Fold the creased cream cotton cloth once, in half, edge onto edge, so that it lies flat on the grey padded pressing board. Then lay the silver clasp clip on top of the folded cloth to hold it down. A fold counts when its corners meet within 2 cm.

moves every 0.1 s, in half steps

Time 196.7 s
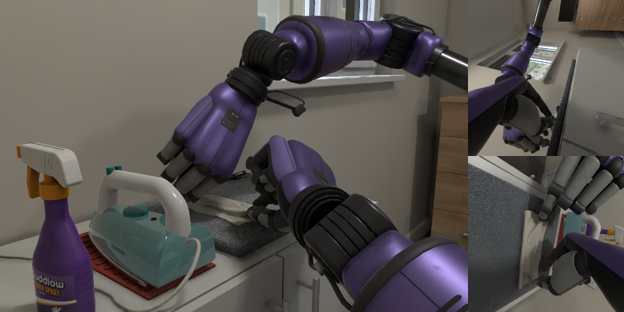C512 R470566464438565543484544412004t526560718i527604719m511577629r482571615l463569603e610484538 L511568440444547569464561430000t526430716i530408717m511421610r482425598l461427589e596584269

R491488480488498511500
R493482483488498511500
R496478489488498511500l501500501e490526508
R499470494490498510500
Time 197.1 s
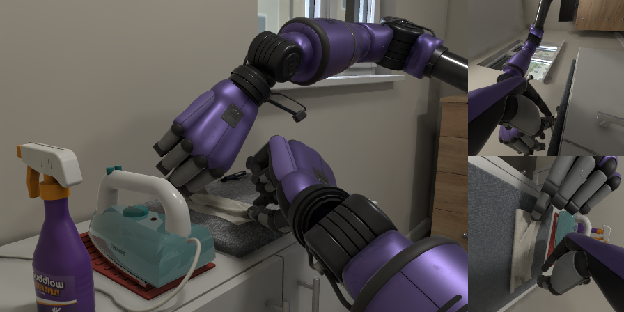C512 R467562461433564538481535408003t526560718i527603719m511577630r482570615l463568604e611485541 L511568440444547569464561430000t526430716i530408717m511421609r482425598l461427589e596584269

R503466498490498510500
R506460506488498511500
R509458516486500512500
R515462526486500512500
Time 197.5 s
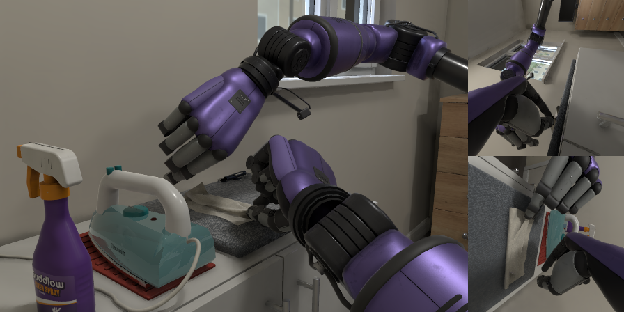C512 R468554462428561533478525406003t526560718i527603719m511577630r482570615l463568605e616486548 L511568441444547569464561430000t526430716i530408717m511421610r482425598l461427589e596584269

R518466531486500512500
R514478522
hold
R502500499502500499500
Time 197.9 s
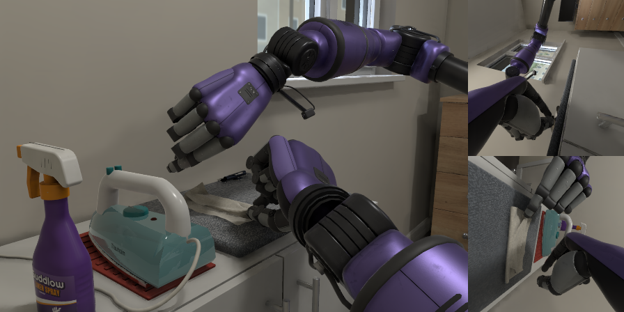C512 R470550466424559529478519404003t526560718i527603719m511577630r482570615l463568605e622489556 L511568440444547569464561430000t526430716i530408717m511421610r482425598l461427589e596584269

R500500500
hold
R502496499500500500500
hold
R503498501
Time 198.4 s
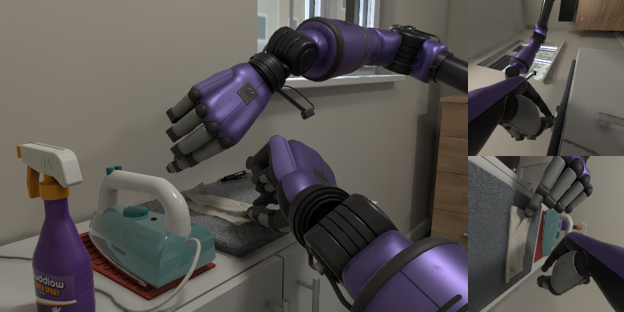C512 R470550466425559529478519404003t526560718i527603719m511577630r482570615l463568605e622489555 L511568440444546569464561430000t526430716i530408717m511421610r482425598l461427589e596584269

hold
hold
hold
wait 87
R506498503497500499500
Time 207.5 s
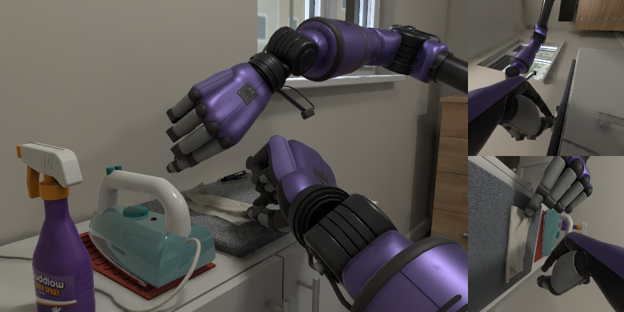C512 R470550466425559529478519404003t526560718i527603719m511577630r482570615l463568605e622489555 L511568440444546569464561430000t526430716i530408717m511421610r482425598l461427589e596584269

R511500508t500499500i500501500
R517500514495502498500
R518502515492502498500t500498500i500502500
R519504517491502496500m500499500
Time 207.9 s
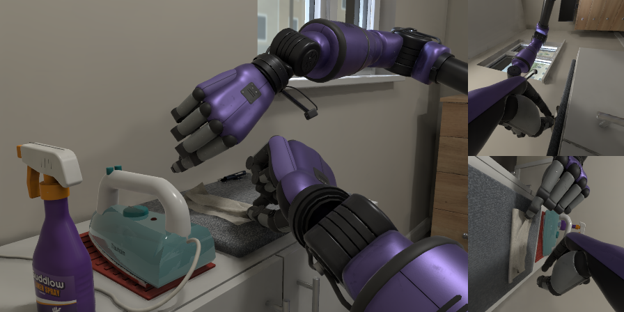C512 R472550468425561528477516404005t526559718i528604719m511577630r482570615l463568605e625491559 L511568440444546569464561430000t526430716i530408717m511421610r482425598l461427589e596584269

R520506519491502496500t500498500i499503500
R520508519491502496500
R520510519490502494500t500497500i499504500
R519512517490502494500
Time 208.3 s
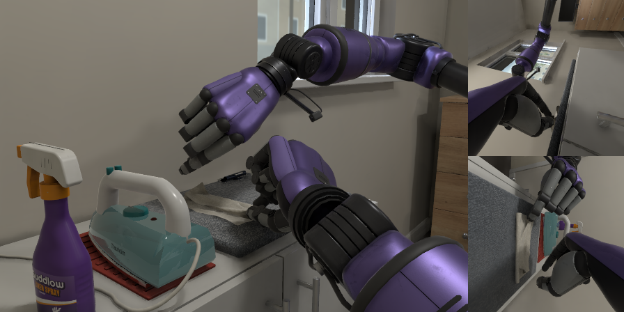C512 R476553472427565524476509403008t526557718i527606719m511576630r482570615l463568605e629495564 L511568440444546569464561430000t526430716i530408717m511421610r482425598l461427589e596584269

R518514515487504493500t500497500i499504500
R515516515487504493500e490530508
R514516513488502495500
R511520512490502494500
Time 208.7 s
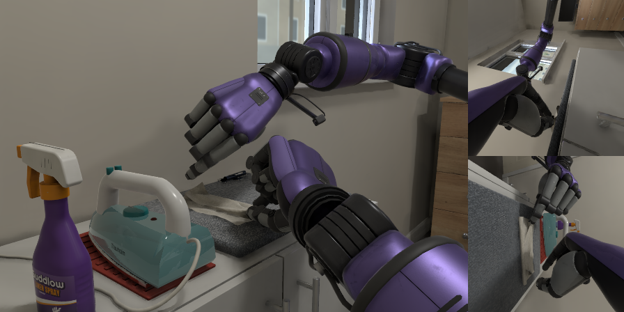C512 R479557475430569519475501403012t526554718i527609719m511576630r482570615l463568605e632500569 L511567440444546569464561430000t526430716i530408717m511421610r482425598l461427589e597584269

R510522510490502494500
R507522508491502496500
R506522506492502498500
R505520502
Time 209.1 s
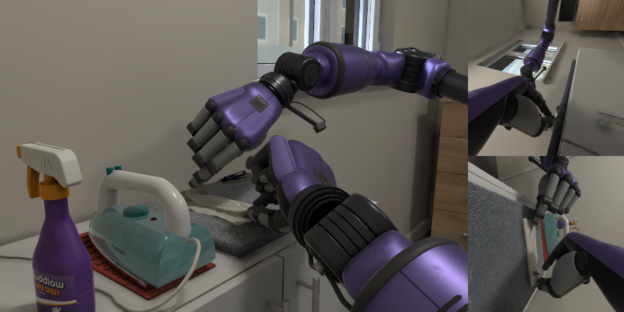C512 R480561476433572516474496404012t526554718i527609719m511576630r482570615l463568605e633504571 L511568441444546569464561430000t526430716i530408717m511421610r482425598l461427589e597584269

R507518501
R506514499
R504510500
hold
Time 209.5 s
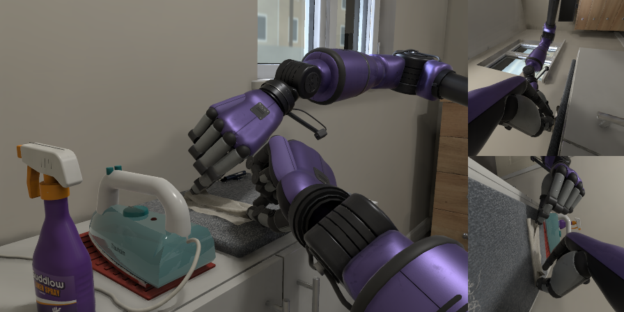C512 R481566476433573515473495404012t526554718i527609719m511576630r482570615l463568605e634505572 L511568440444546569464561430000t526430716i530408717m511421610r482425598l461427589e597584269

hold
hold
hold
hold
hold
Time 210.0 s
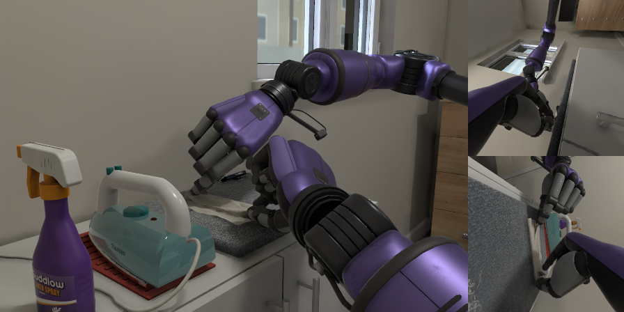C512 R481566476433573515473495404012t526554718i527609719m511576630r482570615l463568605e634505572 L511568440444546569464561430000t526430716i530408717m511421610r482425598l461427589e597584269

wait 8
Rt500506500i500497501
hold
Rt501505500i501495500
Rt501503499i501496499
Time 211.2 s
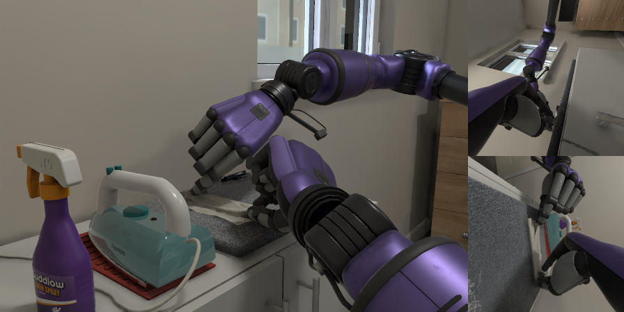C512 R481566476433573515473495404004t526560718i528605720m511576630r482570615l463568605e634505572 L511568440444546569464561430000t526430716i530408717m511421610r482425598l461427589e597584269

Rt501509498i501490497m500500496r500501497l500500497
Rt500501500i500498500m499500500r500501500l500500499
Rt500506498i501494498m500500498r500500497l500500498
Rt499497501i499503501m500500502r500500502l500500502
Rt500502500i500498500m500500501r500500501l501500500
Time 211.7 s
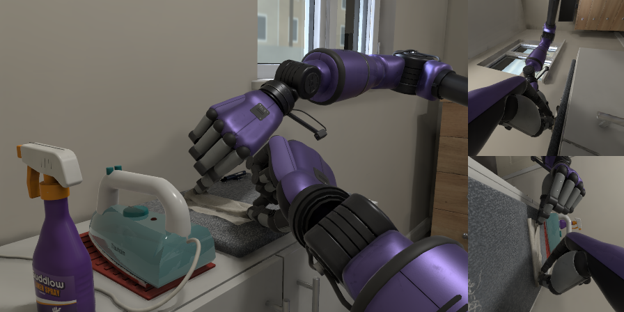C512 R481566476433573515473495404000t526565717i528600718m511576629r483571614l463568604e634505572 L511568440444546569464561430000t526430716i530408717m511421610r482425598l461427589e597584269

Rt499497502i499504502m500500502r500500502l500500502
Rt500502501i500498501
Rt500503501i500497501
Rt500505500i501495500
Rt500505500i501494500l501500500
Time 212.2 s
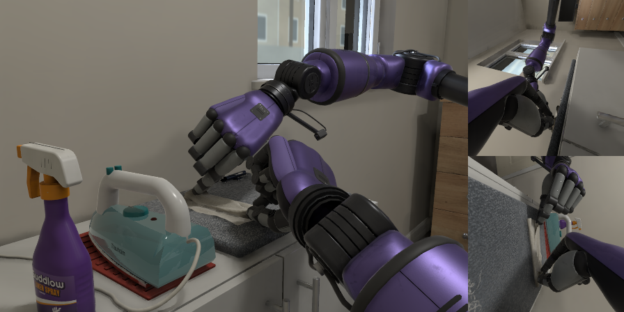C512 R481566476433573515473495404000t526568718i528597720m511576630r483571615l462568605e634505572 L511568440444546569464561430000t526430716i530408717m511421610r482425598l461427589e597584269

Rt500502499i501497499
Rt501512496i502487496m500500497r500500497l501500497
Rt502523492i504477491m500499494r500500495l501500495
Rt503529490i505471489r500500495
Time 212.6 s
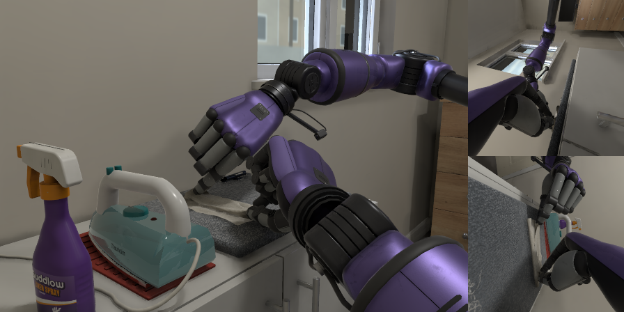C512 R481566476433573515473495404000t527570717i529593720m511576626r483570612l463569602e634505572 L511568440444546569464561430000t526430716i530408717m511421610r482425598l461427589e597584269

Rm500500494r500500495l501501496
Rm500500494r500501495l501501496
Rt501529489m500500494r500501495l501501496
Ri502472488m500500495r500501495l500501496
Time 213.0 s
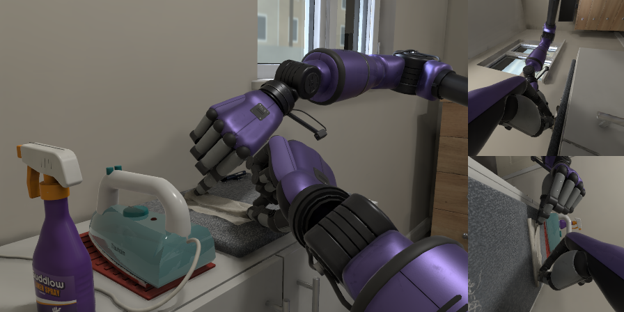C512 R481566476433573515473495404000t528570718i532593720m511575618r483571606l464570596e634505572 L511568440444546569464561430000t526430716i530408717m511421610r482425598l461427589e597584269

Rm500500495r500501495l500501496
Rm500501495r499501495l500501496
Rm500501496r499501496l500501496
Rm500502497r499502497l500501497
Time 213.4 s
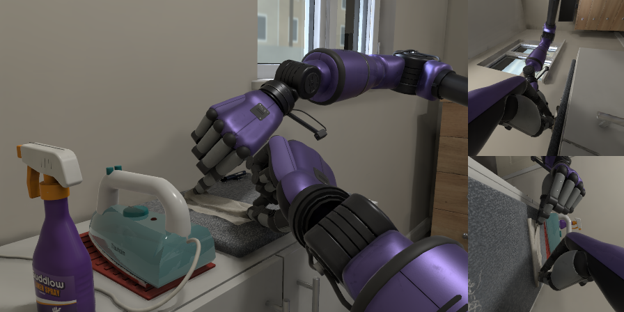C512 R481566476433573515473495404000t526570718i529593720m511577612r483572600l462571591e634505572 L511568440444546569464561430000t526430716i530408717m511421610r482425598l461427589e597584269

Rm500502498l500502498
Rm500502498r500503499
Rr500503499l500501500
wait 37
R501494502500506496500 L505494502
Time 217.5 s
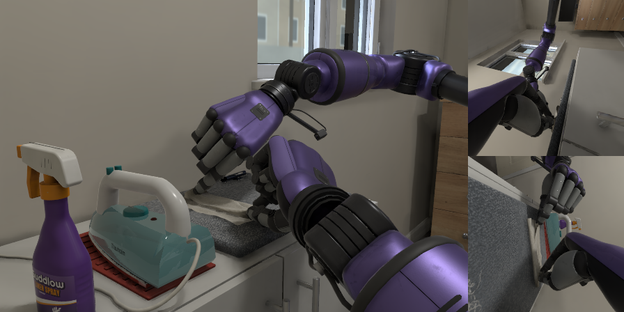C512 R481566476433573515473495404000t526571718i529593720m511579610r483575598l461574589e634505572 L511568440444546569464561430000t526430716i530408717m511421610r482425598l461427589e597584269

R499488503499510494500 L506492503e500508512
R497480502498512492500 L506490503
R497480504497514490500 L506490503
R496480505499516489500 L507490505
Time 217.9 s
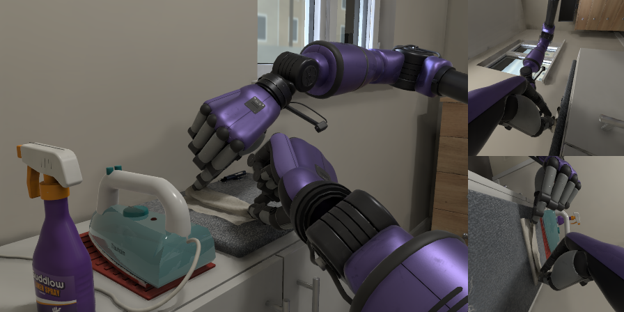C512 R480564477439577519465495406000t526571718i529593720m511579610r483575598l461574589e632501569 L511566441444547569464561430000t526430716i530408717m511421610r482425598l461427589e596582269

R496480505499516489500 L507490505
R495478503499516489500 L507490505
R496480505499516489500 L507490505
R494482506500516491500 L507490505
